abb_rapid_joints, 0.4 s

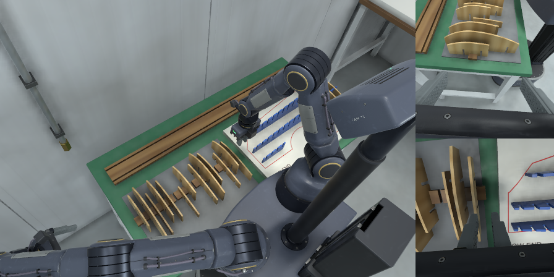R joints -45 38 -45 126 14 27 -1, 354 -168 128, 0 0 -100, -11 -99 0, 19. L joints 54 49 8 48 10 109 -142, 395 511 210, -9 -76 -64, -99 11 0, 110. Torso joints 506. Base. Camera -22 465 1191, 37 -42 -83, -69 -72 5
T_ROB_R: MoveAbsJ [-44.8,38.4,-45.5,126.4,14.2,27.0,-0.8], vmax, fine, tool0;
T_ROB_R: g_MoveTo 19.2;
T_ROB_L: MoveAbsJ [54.5,48.7,7.9,47.9,10.1,109.2,-142.0], vmax, fine, tool0;
T_ROB_L: g_MoveTo 110.0;
Set_torso [505.5];
Set_base [0.0,0.0,0.0];

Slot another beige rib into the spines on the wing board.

T_ROB_R: MoveAbsJ [-56.7,46.8,-41.1,120.0,20.9,31.1,11.1], vmax, fine, tool0;
Set_base [-0.1,0.0,0.0];
